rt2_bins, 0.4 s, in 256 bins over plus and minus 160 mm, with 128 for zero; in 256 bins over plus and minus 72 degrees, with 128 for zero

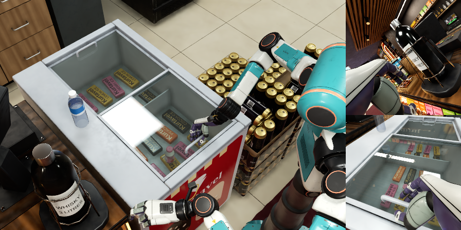R 407 -227 323, 21 56 -80, 67 -68 -31, 26, tips 15 30 122, 21 75 123, 4 68 123, -13 67 120, -28 72 108. L 591 205 528, 57 4 -82, -82 -7 -57, 55, tips 16 -12 122, 24 -82 123, 6 -82 123, -9 -31 78, -18 -32 70. Camera 466 677 1683, 3 -61 -79, -100 -4 -1

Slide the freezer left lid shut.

0 130 113 181 129 128 128 120 128 116 128 128 138 128 128 138 128 128 137 128 128 137 127 128 128 128 128 128 128 105 128 128 128 128 128 128 128 128 128 128 128 128 128 128 128
